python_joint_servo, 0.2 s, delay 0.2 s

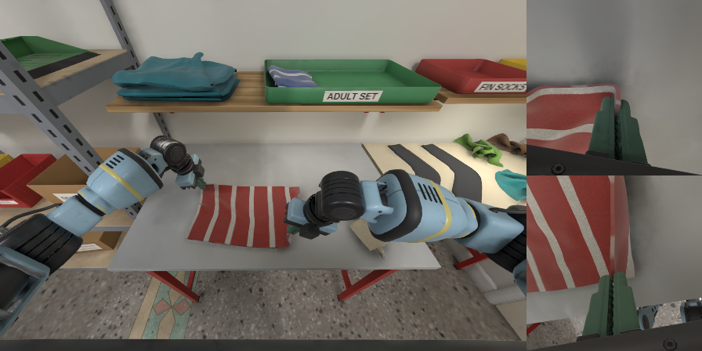R joints 93 39 -78 123 65 -78 -89, 432 -80 847, 17 30 -94, -14 -94 -32, 2. L joints 86 33 -58 74 63 -79 -58, 640 232 793, 21 -17 -96, 98 1 21, 3. Torso joints 394. Base. Head 0 46. Camera 199 0 1299, 70 0 -72, 0 -100 0
right.servo_j([1.632, 0.685, -1.370, 2.148, 1.135, -1.357, -1.552])
right.gripper.move(0.002)
left.servo_j([1.496, 0.573, -1.004, 1.296, 1.094, -1.383, -1.019])
left.gripper.move(0.003)
torso.move(0.394)
base.move(0.000, 0.000, 0.000)
head.move(0.002, 0.799)

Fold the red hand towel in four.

right.servo_j([1.523, 0.846, -1.372, 2.203, 1.103, -1.159, -1.729])
right.gripper.move(0.000)
left.servo_j([1.497, 0.571, -1.005, 1.293, 1.095, -1.385, -1.019])
left.gripper.move(0.002)
head.move(0.002, 0.800)
